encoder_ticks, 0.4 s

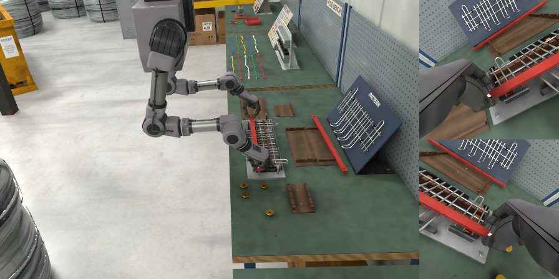R joints -21 -5 114 5 -56 -2, 358 -223 52, 0 14 -99, 100 0 0, 15, tips 15 32 124, 22 63 125, 5 63 125, -12 42 56, -28 39 51. L joints -22 -3 115 5 -56 -1, 356 230 56, 1 -14 -99, -100 -1 0, 15, tips 15 -32 124, 22 -62 125, 5 -62 125, -12 -42 56, -28 -39 51. Torso joints 637. Base. Camera 259 -1452 955, -7 85 -52, 100 4 -7
1810,1995,3343,2100,1409,2027,15,15,32,124,22,63,125,5,63,125,-12,42,56,-28,39,51,1801,2011,3354,2109,1411,2040,15,15,-32,124,22,-62,125,5,-62,125,-12,-42,56,-28,-39,51,637,0,0,2048

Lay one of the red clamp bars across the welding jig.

1811,1998,3333,2102,1418,2028,1,16,45,120,21,56,123,5,56,122,-12,42,56,-27,39,52,1805,2010,3337,2109,1425,2038,1,15,-46,120,21,-56,123,5,-55,123,-12,-43,56,-28,-40,50,637,0,0,2048
